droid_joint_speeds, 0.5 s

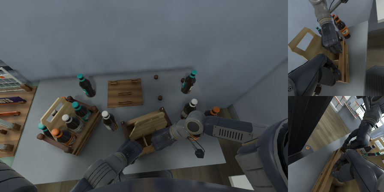R joints 78 55 -140 111 70 -42 -71, 219 -92 87, 12 6 -99, -33 95 2, 0, tips 15 36 124, 16 58 126, 6 44 74, -9 40 66, -21 39 59. L joints -33 -42 -16 122 -11 -44 0, 182 22 110, 1 -1 -100, -69 72 -2, 0, tips 23 -46 119, 17 -52 123, 6 -45 63, -10 -43 55, -22 -41 51. Torso joints 749. Base. Head -6 60. Camera 96 -8 774, 50 -5 -87, -10 -99 0

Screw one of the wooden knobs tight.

[0.00, 0.00, 0.00, 0.00, 0.00, 0.00, 0.00, 1.00, -0.002, -0.002, 0.000, 0.000, 0.000, 0.000, 0.000, 0.000, 0.000, 0.000, 0.000, 0.000, 0.000, 0.000, 0.000, 0.05, -0.01, -0.05, 0.00, -0.06, 0.00, 0.04, 1.00, -0.007, 0.031, 0.025, -0.011, -0.045, 0.031, 0.000, 0.003, 0.021, 0.000, 0.005, 0.017, 0.002, 0.004, 0.015, 0.000, 0.000, 0.000, 0.000, 0.00, 0.00]
